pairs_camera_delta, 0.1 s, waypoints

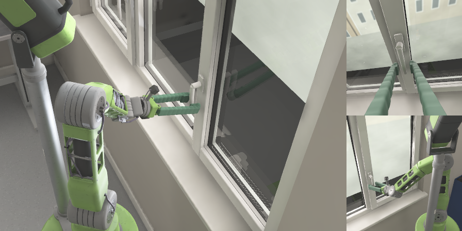R 64 -48 1752, 75 -8 66, 54 64 -54, 43. Camera 2595, 3 -70 -71

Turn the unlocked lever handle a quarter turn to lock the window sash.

position x=-39 y=-1 z=-43 rotation rx=-0.4 ry=+0.1 rz=-0.1 grip=+42
